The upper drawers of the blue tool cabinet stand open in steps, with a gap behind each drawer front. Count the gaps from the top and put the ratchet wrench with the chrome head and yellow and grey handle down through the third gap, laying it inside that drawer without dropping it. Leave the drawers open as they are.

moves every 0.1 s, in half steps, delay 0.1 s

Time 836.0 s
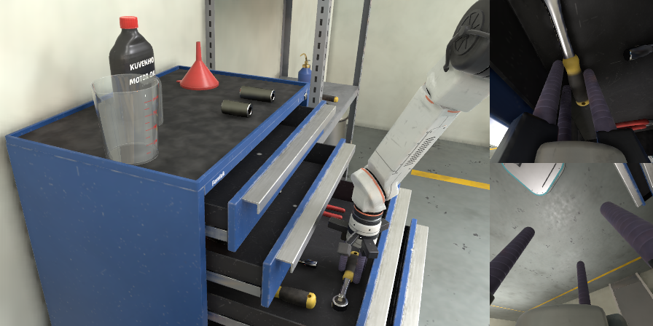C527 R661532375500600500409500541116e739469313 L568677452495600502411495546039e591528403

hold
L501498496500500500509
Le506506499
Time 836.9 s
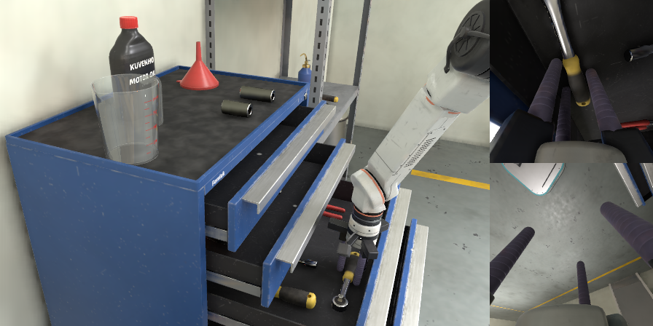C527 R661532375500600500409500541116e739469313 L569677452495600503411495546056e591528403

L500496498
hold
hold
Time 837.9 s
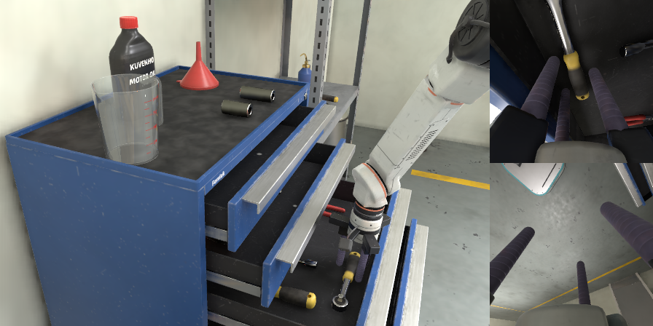C527 R661532375500600500409500541116e739469313 L569672452495600503411495546056e591524402

L506448497
L506444497e517462493
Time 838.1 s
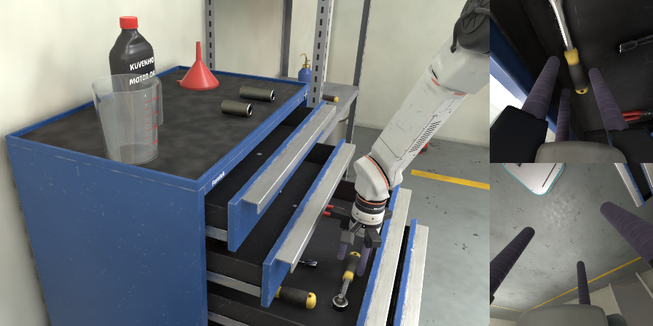C527 R661532375500600500409500541116e739469313 L569666452495600503411494546056e592517401

L504438497
L501436496
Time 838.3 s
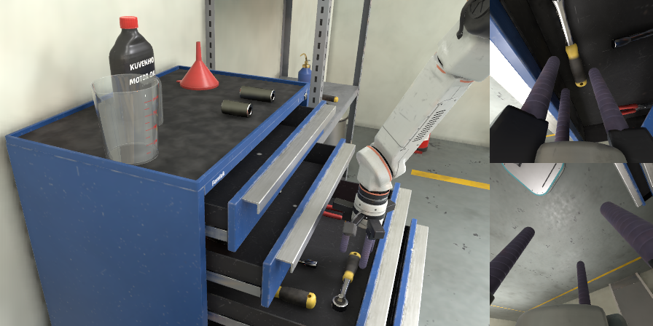C527 R661532375500600500409500541116e739469314 L570661451495600503411495546056e593514401

L501434496
L501432496498500500508
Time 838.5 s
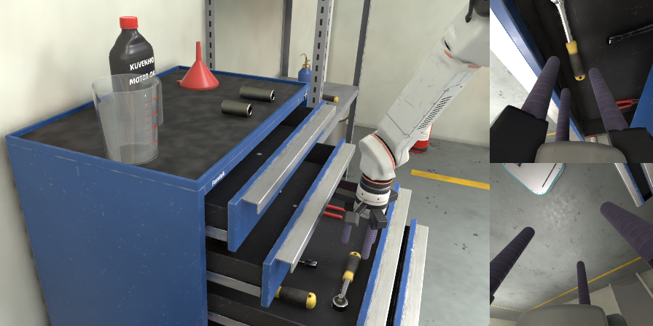C527 R661532375500600500409500541116e739469314 L570653451495600503411494546056e594505399

L504428497
L504426497500500500520
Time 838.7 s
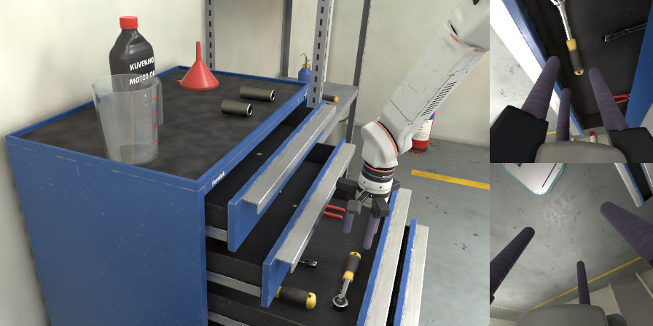C527 R661532375500600500409500541116e739469314 L570645451495600503411495546056e595499396

L503428495
L502430491498500500511e518460478
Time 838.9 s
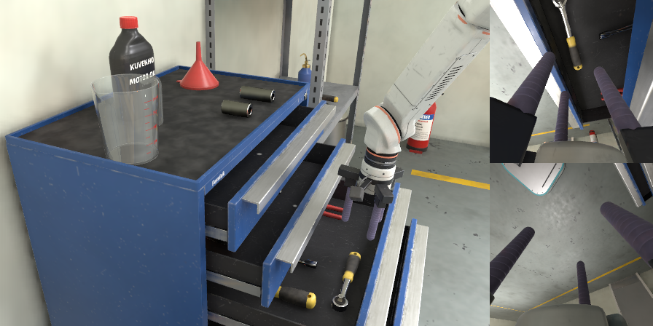C527 R661532375500600500409500541116e739469314 L571637451496600503411495546076e595492394

L502430489
L503430485500500500510
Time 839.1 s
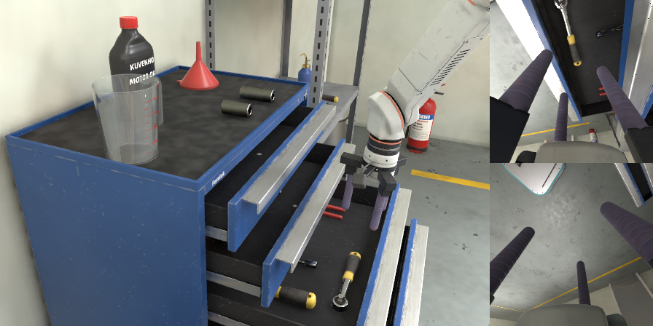C527 R661532375500600500409500541116e738469314 L571630450495600503411495546087e598487391

L504432481
L506436480498500500508
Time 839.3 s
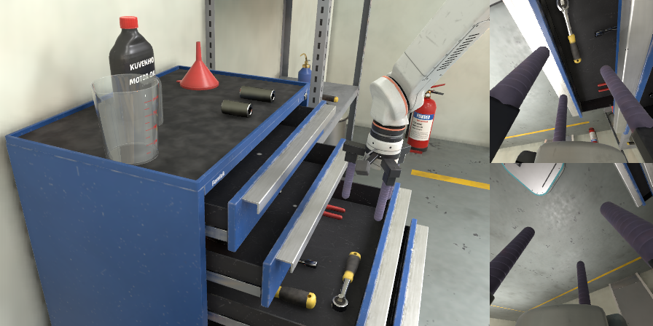C527 R661532375500600500409500541116e738469314 L571622449495600503411495546097e598481387

L506442480
L506450480500500500507
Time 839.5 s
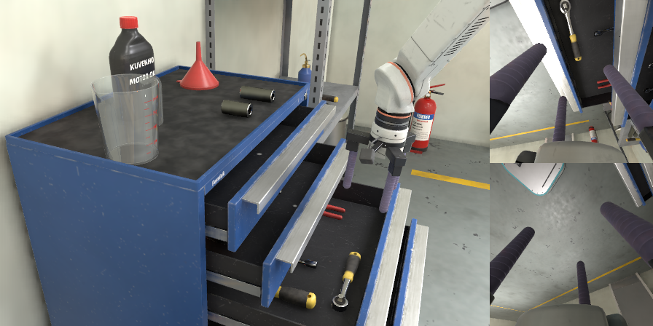C527 R661532374500600500409500541116e738469314 L571617447495600503411495546106e599479385

L504454481
L505458483498500500503
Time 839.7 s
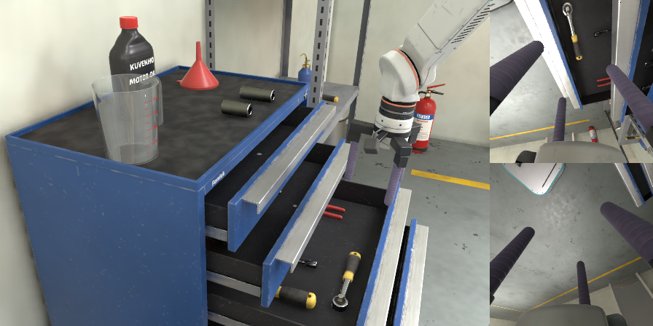C527 R661532375500600500409500541116e738469314 L572611445495600503411495546113e599474382

L507464484e517486483
L508470486500500500500e515488485
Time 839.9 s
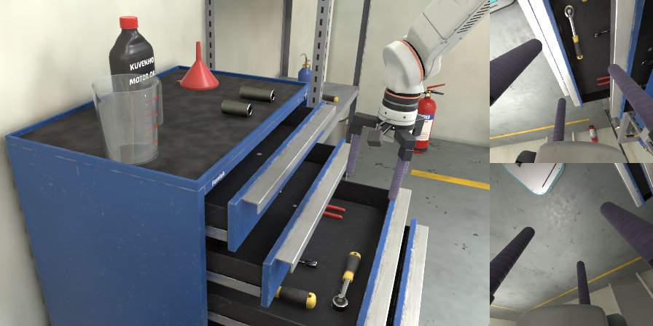C527 R661532375500600500409500541116e738469314 L573607444495600503411495546116e600471379

L506474487
L502480489
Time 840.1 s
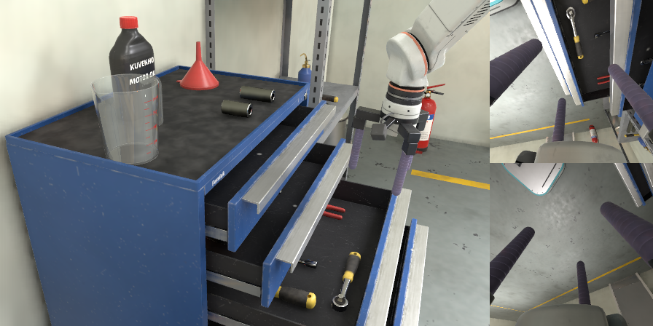C527 R661532375500600500409500541116e738469314 L574603442495600503411495546116e602468375

L501490494
hold
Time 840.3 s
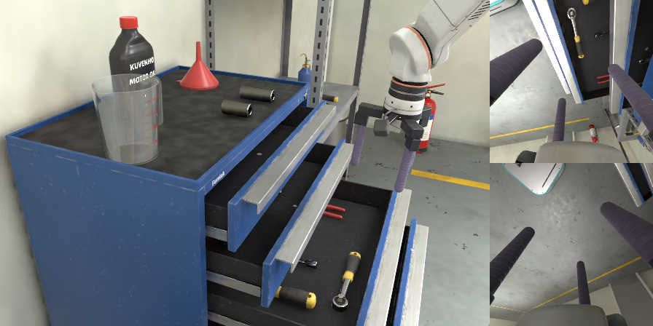C527 R661532374500600500409500541116e738469314 L574601441495600503411495546116e602467375

hold
hold
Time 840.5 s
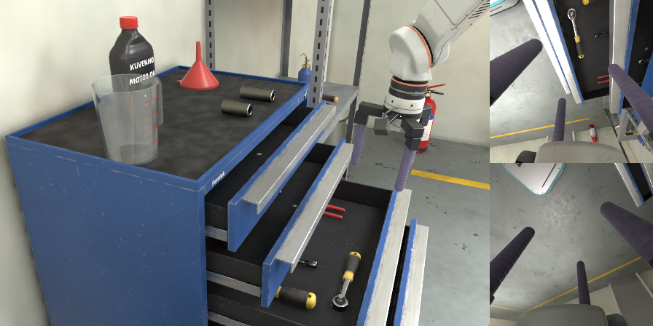C527 R661532375500600500409500541116e738469314 L574601441495600503411495546116e602467375

hold
hold
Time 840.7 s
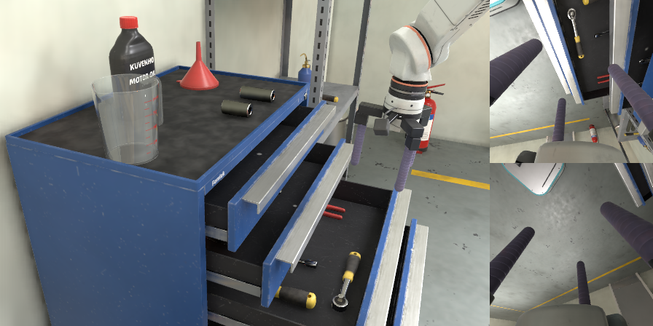C527 R661532375500600500409500541116e738469314 L574602441495600502411495546116e602467375

hold
hold
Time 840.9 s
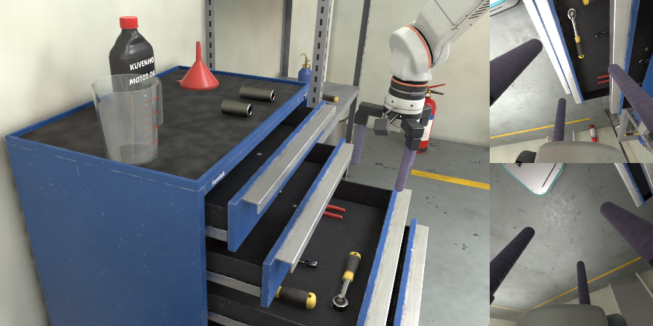C527 R661532375500600500409500541116e738469314 L574601441495600502411495546116e602467375

hold
hold
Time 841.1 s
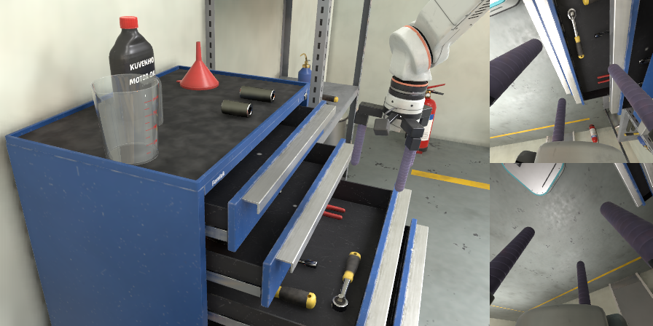C527 R661532375500600500409500541116e738469314 L574601441495600502411495546116e602467375

hold
hold
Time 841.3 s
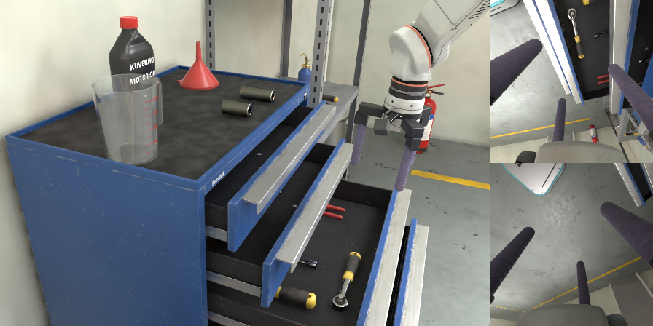C527 R661532375500600500409500541116e738469314 L574602441495600502411495546116e602467375

done
